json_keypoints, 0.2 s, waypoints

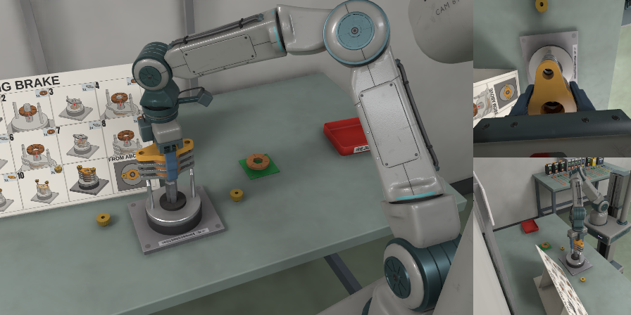R 539 231 1009, 0 0 -100, -99 16 0, 58. Camera -237 526 1657, 68 -40 -61, -52 -86 -1
{"arm": {"points": [539.2, 231.1, 1129.5, 577.5, 224.2, 1009.5, 500.8, 237.0, 1009.5]}}

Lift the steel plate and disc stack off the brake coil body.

{"arm": {"points": [538.2, 231.2, 1132.5, 571.6, 225.2, 1012.6, 504.9, 236.4, 1012.5]}}
